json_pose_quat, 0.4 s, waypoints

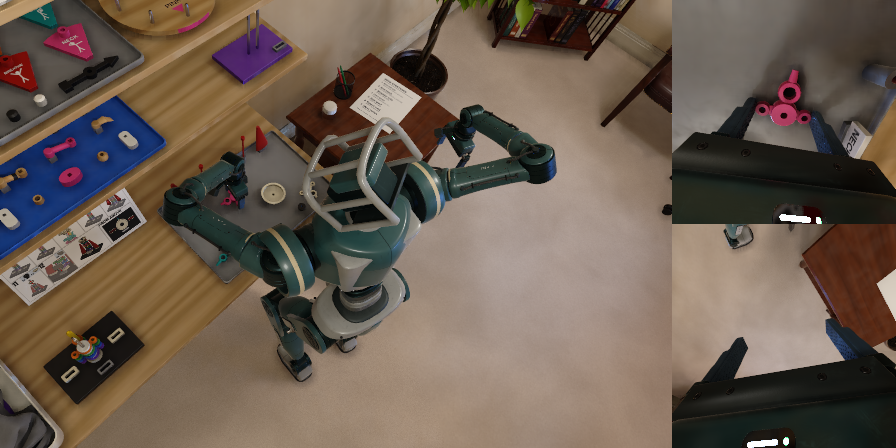R 169 -517 226, 0 0 -100, 99 -17 0, 110. L 474 138 19, 0 0 -100, 100 4 0, 75. Base. Camera -331 508 1553, 31 -36 -88, -54 -83 15
{"right": {"position": [0.169, -0.517, 0.226], "rotation": [0.001, 0.766, 0.643, 0.001], "gripper": 0.110}, "left": {"position": [0.474, 0.138, 0.019], "rotation": [0.002, 0.693, 0.721, -0.001], "gripper": 0.075}, "base": [0.000, 0.000, 0.000]}

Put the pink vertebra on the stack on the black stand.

{"right": {"position": [0.169, -0.518, 0.226]}, "left": {"position": [0.474, 0.139, 0.026], "rotation": [0.002, 0.692, 0.722, -0.001], "gripper": 0.065}}
